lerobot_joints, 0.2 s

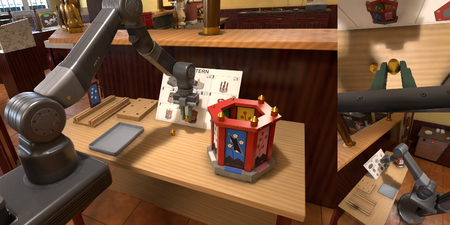R joints 7 62 68 0 50 -12, 648 -135 89, 0 0 -100, 10 -99 0, 23. Torso joints 540. Base. Camera -222 -630 610, 74 51 -44, 54 -84 -7
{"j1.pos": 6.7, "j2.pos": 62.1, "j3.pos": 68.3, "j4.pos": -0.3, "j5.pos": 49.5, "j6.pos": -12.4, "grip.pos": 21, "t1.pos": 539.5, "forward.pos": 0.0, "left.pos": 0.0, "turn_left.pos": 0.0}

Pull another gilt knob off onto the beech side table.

{"j1.pos": 4.4, "j2.pos": 65.8, "j3.pos": 68.6, "j4.pos": -0.1, "j5.pos": 45.4, "j6.pos": -10.3, "grip.pos": 0, "t1.pos": 539.5, "forward.pos": 0.0, "left.pos": 0.1, "turn_left.pos": 0.0}
